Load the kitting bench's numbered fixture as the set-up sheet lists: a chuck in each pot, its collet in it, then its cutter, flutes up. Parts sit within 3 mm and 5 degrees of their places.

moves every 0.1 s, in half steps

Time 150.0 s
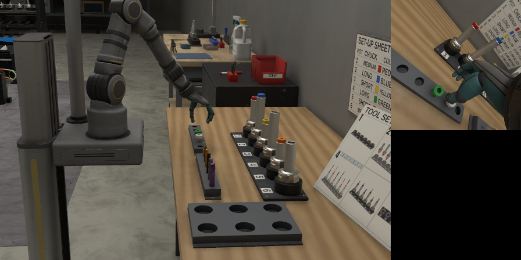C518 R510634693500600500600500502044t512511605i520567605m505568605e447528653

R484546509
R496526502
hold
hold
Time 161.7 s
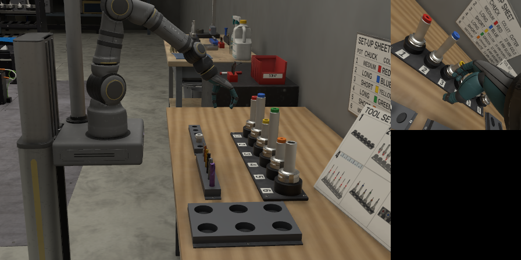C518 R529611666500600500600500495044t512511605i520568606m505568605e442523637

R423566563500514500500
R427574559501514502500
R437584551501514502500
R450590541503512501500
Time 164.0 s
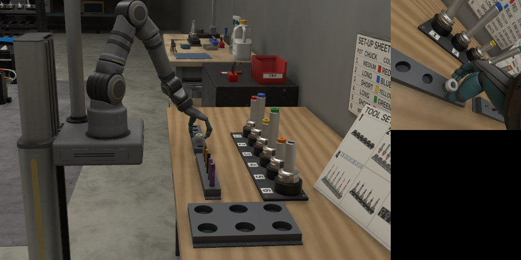C518 R510644681500600499598500480037t512514605i520564606m505564605e451531659

Rt500505500i500493500m500495500
Rt500506500i500493500m500495500
Ri500493500m500495500
Rt500506500i500493500m500495500
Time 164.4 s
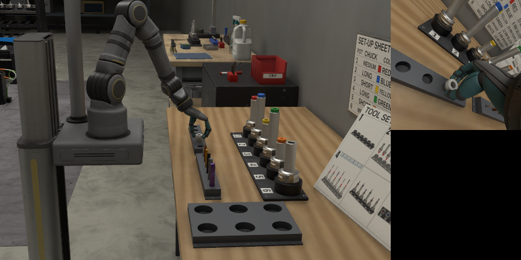C518 R510644681500600499598500480025t513519605i520556606m505558605e451531659

Rt500502499i500498499m500495500
Rm500495500
Rt501504499i499495499m500499500
Rt501509498i499493499m500499499
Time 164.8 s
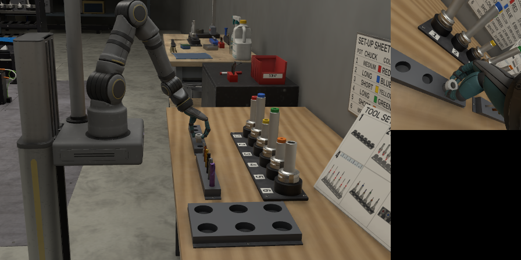C518 R510644681500600499598500480023t512519605i520555606m505555606e451531659

Rt501513497i499492498m500497498
Rt501513497
hold
hold
Rt502513497i498492498
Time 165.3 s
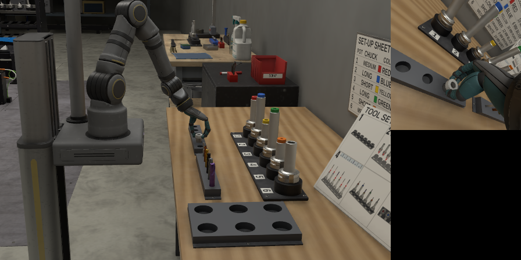C518 R510644681500600499598500480021t512520604i521554606m505555605e451531659

hold
hold
R501482497
R501462497
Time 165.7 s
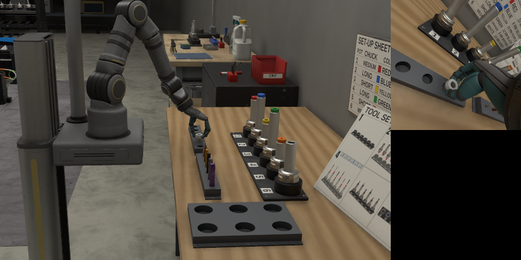C518 R510643681500600499598500480021t512521604i520554606m505555605e451530658

R503444497503498501500
R509436490
R525426472500496500500
R541422454500494500500
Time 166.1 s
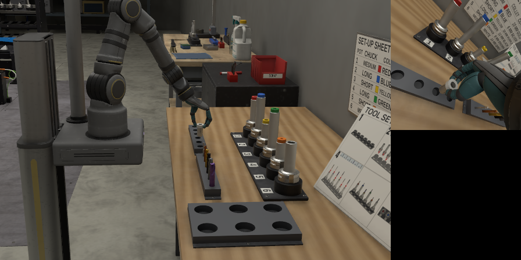C518 R512632680500600500598500481021t512521604i520554606m505555605e446526648

R559424434500494500500
R568432419500494500500m500495498
R573442410498494501500
R573448406500494500500
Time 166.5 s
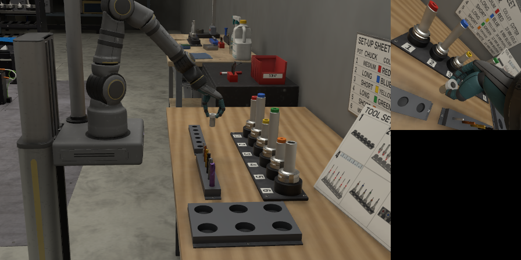C518 R524618666500600501599500485021t512521604i520554606m505554605e443523638

R573454401499494498500
R572458400499492498500
R572462398497492499500
R572464398498494501500
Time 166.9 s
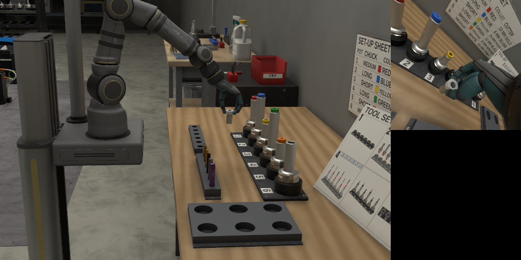C518 R538610647500600500599500489021t512521604i520554606m505554605e445523636

R571468396500494500500
R570472394500492500500
R567474391499492498500
R565476392499492498500
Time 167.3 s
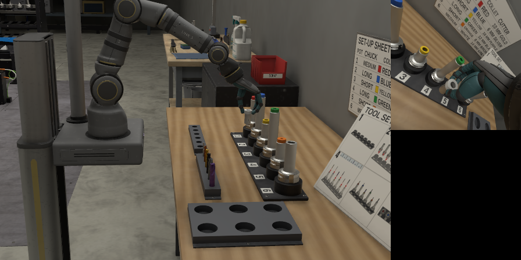C518 R551605627500600500600500494021t512521604i520554606m505554605e454526633

R564478390499494498500
R564480390500494500500
R563484388500494500500
R561486387499494498500
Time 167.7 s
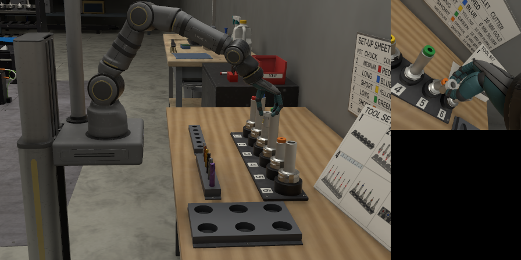C518 R563601606499600500600501498021t512521604i520554606m505554605e466532626

R558490386499494498500
R553494390499494498500
R542502406499494498500
R531506426499494498500
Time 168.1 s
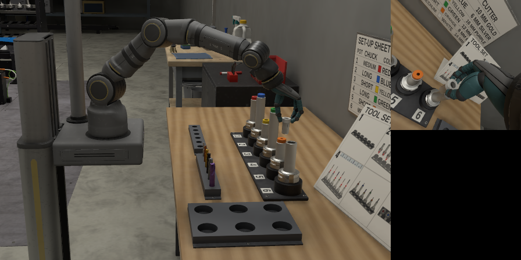C518 R573600585499600500600501502021t512521604i520554606m505554605e478543615

R520512455
R510514478
R504512494t501511498i499492498m500497499
Rt501510498i499493498
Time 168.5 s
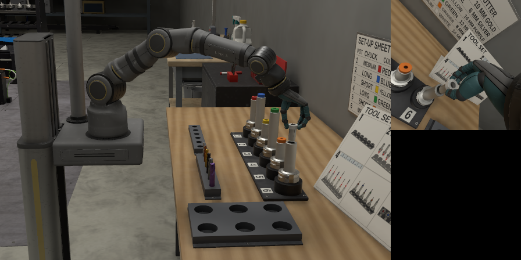C518 R576602579500600500600500504021t512521604i520554606m505554605e481549611

hold
hold
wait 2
R501504502
R501512502
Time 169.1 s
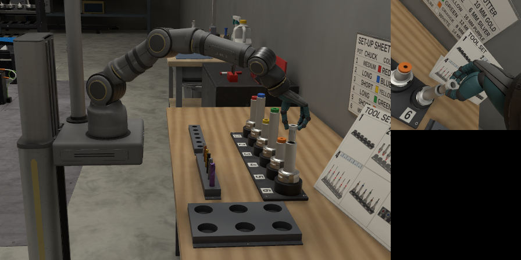C518 R576603579500600500600500504021t512520605i520554606m505554605e481549611

R501516502
R502514499
hold
R500502500500498500500
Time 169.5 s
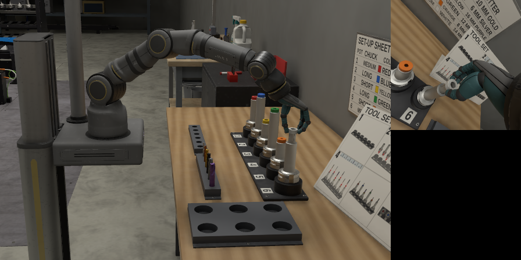C518 R576605579500600500600500504021t512520605i520554606m505554605e481549611

hold
hold
hold
R500508500
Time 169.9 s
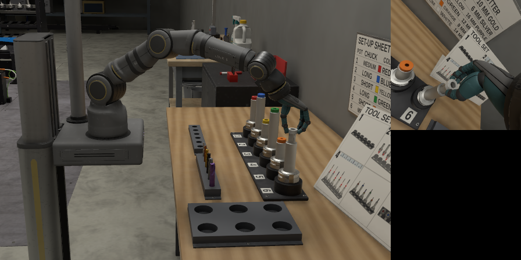C518 R576606579500600500600500504021t512520605i520554606m505554605e481549611

R499518498
R499526498
R499526498
R500526500
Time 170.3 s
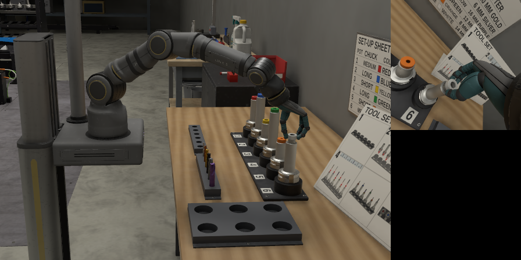C518 R576610579500600500600500504021t512520605i520554606m505554605e482550610

R500524500
R500518500
hold
R499504498
Rt502512498i499492498
Rt502513497
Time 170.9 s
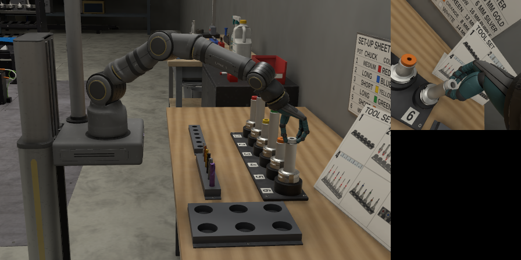C518 R576613579500600500600500504021t512520605i521554606m506554604e482550610

Rt501507499i499496499m500498500
Rt499500500i499500500m499500500
Rt500499500i500501500m500501500
Rt500499500i500502500m500502500
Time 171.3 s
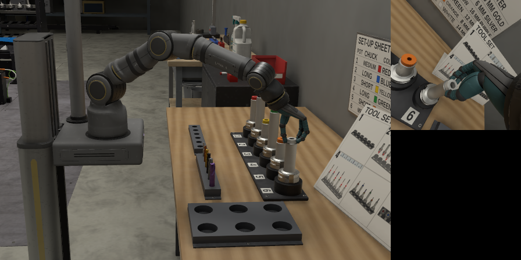C518 R576613579500600500600500505024t512518605i520555606m505554604e482550610

Rt500498500i500503500m500503501
Rt500498500i500503500m500504501
Rt500493499i500511499m500511501
Rt500495499i500508499m500513501
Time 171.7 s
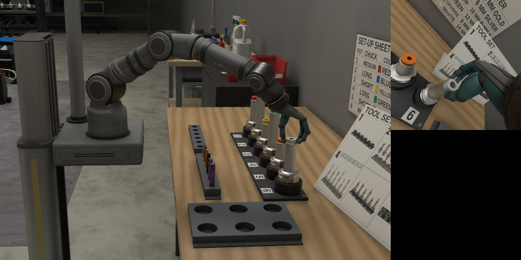C518 R576613579500600500600500504035t512514605i520562606m505561605e482550610

Rt500498500m500508501
Rm500501500
R500492500t501501500
R500478500
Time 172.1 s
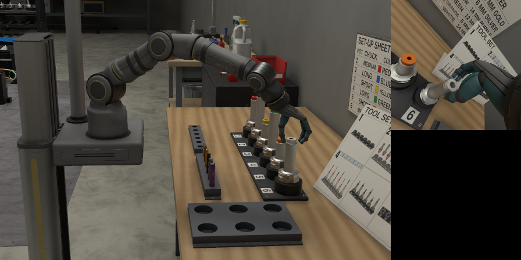C518 R576612579500600500600500504039t512514605i520565605m505565605e482551610

R498470501
R491470499500498500500
R473476498500496500500
R449484498500494500500
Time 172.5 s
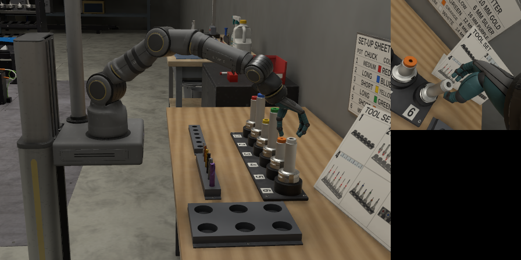C518 R573607579500600500600500506039t513514604i520565605m505565605e480548611

R422492496500494500500i500499500
R403500496500492500500
R389508495501492502500
R386514497501492502500
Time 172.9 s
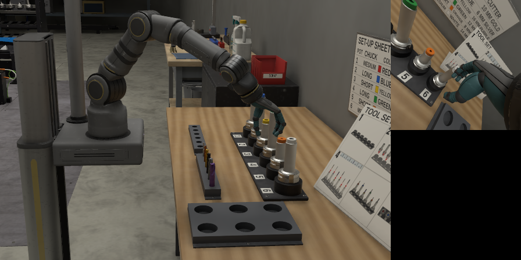C518 R554608578501600500599499511038t513514604i520564605m505565605e467536611

R387522496501492502500
R389528495501492502500
R391536494501492502500
R393542494501492502500
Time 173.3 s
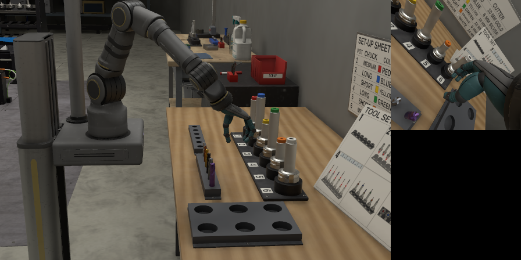C518 R536612577501600500599499515038t513514604i520564605m505565605e455529613

R403550496501492502500
R420556497501492502500
R445556498501492502500e500504489
R471550497
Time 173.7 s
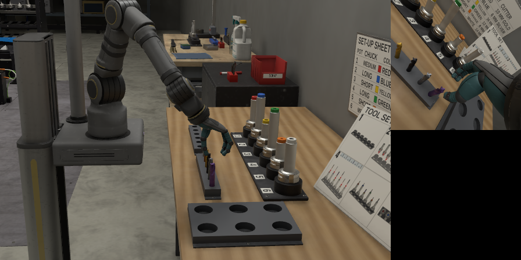C518 R519624576500600500598500521038t513514604i520564605m505565605e451528612

R488536498
hold
hold
hold
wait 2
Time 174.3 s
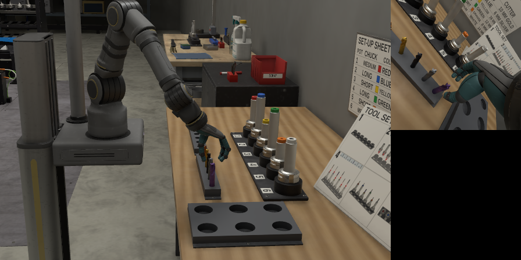C518 R518627576500600500598500521038t513514604i520564605m505565605e452529610

R503512501t500501500i500499500m500498500
R501526502t500504500i499498500
R500538500t500502500i500498500
R500544500i500499500
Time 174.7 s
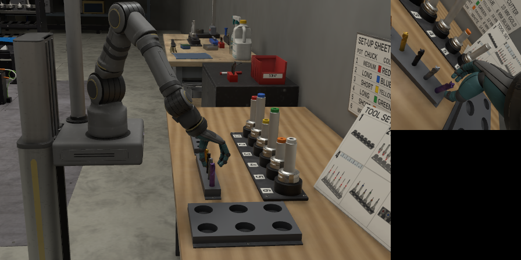C518 R518632577500600500598500521034t513516604i520563605m505563605e453530608

R500548500500498500500t500505500i500497500m500497500
R501548502t500501500i499500500m500499500
R503540501t500505500i500498500m500498500
R503532501t500499500i500501500m500501500
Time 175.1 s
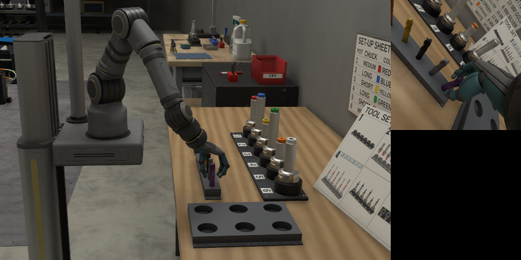C518 R518641577500600500598500522029t513519604i520561605m505561605e457534603

R500518500t500503500i500498500m500498500
R500508500t500498500i500499500m500499500
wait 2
Ri500501500
hold
Rt500503500i500498500m500498500
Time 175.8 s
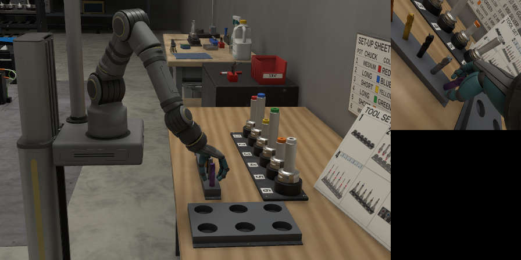C518 R518643577500600500598500522030t513518604i520561605m505560605e457535602

Rt500505500i500496500m500495500
Ri500496500
Rt500504500i500496500m500495500
Rt500504500i500496500m500495500
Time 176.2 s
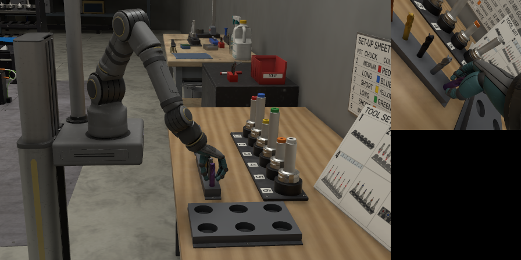C518 R518643577500600500598500522021t513522604i520556605m505555605e457535602

Rt500504500i500496500m500495500
Rt500504500i500496500m500495500
Rt500504500i500496500m500495500
Rt499504500i500495500m500497500
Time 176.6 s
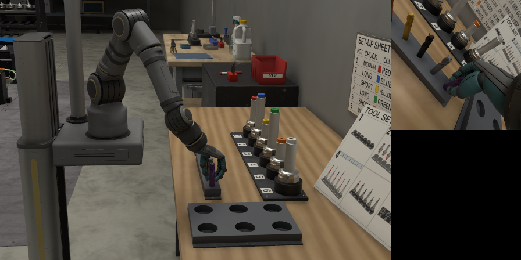C518 R518643577500600500598500522011t513527605i520551605m505550606e457535602

Rt499499500i500495500m500501500
Rt500504499i500499500m500497499
Rt501513496i499496498m500493497
Rt502516494i499495497m500492496
